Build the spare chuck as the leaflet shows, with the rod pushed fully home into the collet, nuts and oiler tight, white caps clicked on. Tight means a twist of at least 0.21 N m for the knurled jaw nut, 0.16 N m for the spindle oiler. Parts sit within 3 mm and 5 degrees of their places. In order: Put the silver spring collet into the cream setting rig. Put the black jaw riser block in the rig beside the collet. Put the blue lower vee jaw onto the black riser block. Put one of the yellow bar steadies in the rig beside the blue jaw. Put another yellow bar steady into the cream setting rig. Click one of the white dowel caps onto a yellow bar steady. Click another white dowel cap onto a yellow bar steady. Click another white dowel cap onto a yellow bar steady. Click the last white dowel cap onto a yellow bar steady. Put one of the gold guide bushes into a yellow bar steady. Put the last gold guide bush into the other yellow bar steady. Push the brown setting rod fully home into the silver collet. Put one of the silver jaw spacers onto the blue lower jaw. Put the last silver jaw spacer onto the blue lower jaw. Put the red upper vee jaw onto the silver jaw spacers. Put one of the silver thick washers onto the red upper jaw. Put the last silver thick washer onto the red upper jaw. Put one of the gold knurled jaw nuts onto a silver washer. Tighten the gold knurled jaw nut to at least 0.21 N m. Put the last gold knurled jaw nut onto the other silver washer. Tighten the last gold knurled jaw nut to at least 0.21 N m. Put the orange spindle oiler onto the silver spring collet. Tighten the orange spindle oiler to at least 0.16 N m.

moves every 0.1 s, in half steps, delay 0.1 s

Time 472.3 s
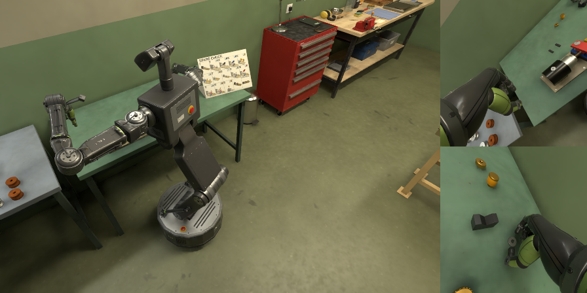C546 R393788695500600500401500511021t517522606i517573608m506543574r490540566l478539560e461722638 L316710497500600500548500412014t515473624i515433625m506457574r490460566l479461559e356687409

R502504499
R501504497
R501506497
R502498499
hold
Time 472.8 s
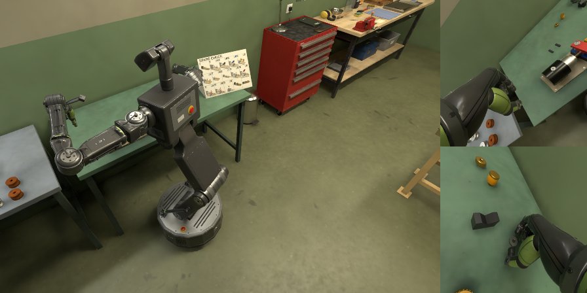C546 R393789695500600500401500511021t516522606i517572607m506543574r490540566l478539560e461722638 L316709496500600500548500412014t515473624i515433625m506457574r490460566l479461559e356687409

R502498499
hold
Ri499501501
hold
Rt501505500i500496500
Ri501495500
